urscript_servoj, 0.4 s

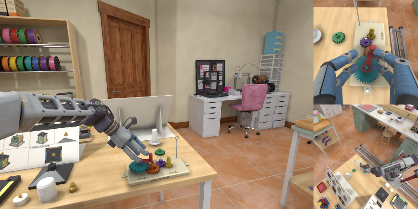R joints 29 -11 117 -41 57 166, 604 -323 89, 4 -65 -75, -100 -6 0, 32, tips 18 -24 147, 18 24 147, -18 25 147, -18 -25 147. Torso joints 99. Camera 31 -253 424, 95 -23 -22, -24 -97 -2
servoj([0.5039, -0.1969, 2.0429, -0.7203, 0.9968, 2.8893])
rq_move(190)
set_thumb([0.018, -0.024, 0.147])
set_index([0.018, 0.024, 0.147])
set_middle([-0.018, 0.025, 0.147])
set_ring([-0.018, -0.025, 0.147])
set_torso([0.099])

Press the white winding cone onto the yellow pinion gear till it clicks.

servoj([0.5438, -0.1507, 1.8531, -0.5990, 0.9537, 2.5687])
rq_move(169)
set_thumb([0.018, -0.029, 0.147])
set_index([0.018, 0.030, 0.147])
set_middle([-0.018, 0.029, 0.147])
set_ring([-0.018, -0.030, 0.147])
